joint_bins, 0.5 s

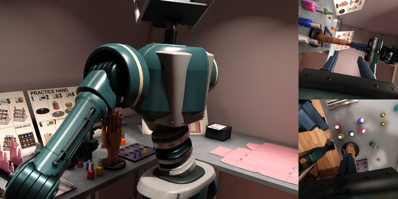R joints 102 26 -106 121 -88 76 4, 343 -56 204, 4 0 -100, 100 0 4, 2. L joints -13 51 -36 130 137 -17 -19, 291 43 183, 38 -93 0, 0 0 100, 56. Torso joints 456. Base. Camera -479 772 527, 58 -79 -18, -79 -60 7

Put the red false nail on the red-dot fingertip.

126 128 127 127 126 127 128 0 129 128 128 128 128 128 128 130 128 128 128 128
